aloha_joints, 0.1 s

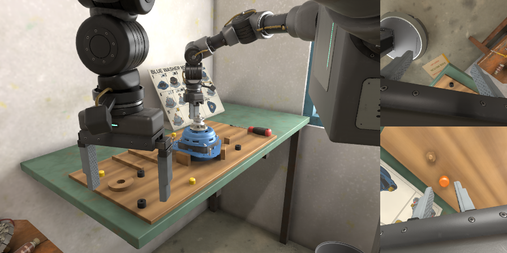R joints 91 50 -123 62 -62 15 68, 551 -557 61, 0 0 -100, -61 79 0, 40. L joints 113 41 -114 130 -72 7 86, 420 271 205, 0 0 -100, 100 1 0, 110. Torso joints 767. Base. Camera 217 611 430, 27 -91 -32, -96 -29 -1
[1.964, 0.722, -1.996, 2.262, -1.262, 0.126, 1.503, 1.00, 1.595, 0.879, -2.142, 1.081, -1.077, 0.263, 1.178, 0.36, 0.767, 0.000, 0.000, 0.000]

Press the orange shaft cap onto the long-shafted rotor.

[1.964, 0.722, -1.996, 2.262, -1.262, 0.126, 1.503, 1.00, 1.548, 0.868, -2.135, 1.056, -1.042, 0.260, 1.178, 0.36, 0.767, 0.000, 0.000, 0.000]
